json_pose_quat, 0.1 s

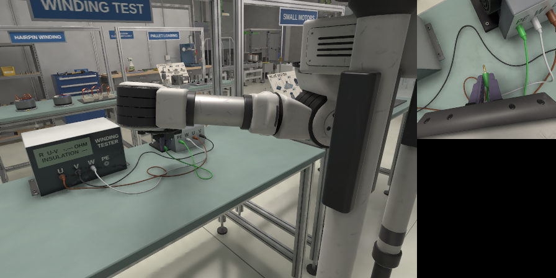R 830 58 84, 41 -9 -91, -21 -98 1, 11. Base. Camera -5 483 442, 75 -57 -34, -62 -78 -5
{"arm": {"position": [0.830, 0.058, 0.084], "rotation": [0.025, 0.972, -0.101, 0.212], "gripper": 0.011}, "base": [0.000, 0.000, 0.000]}

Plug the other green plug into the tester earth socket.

{"arm": {"position": [0.843, 0.114, 0.085], "rotation": [0.014, 0.974, -0.070, 0.214], "gripper": 0.000}}
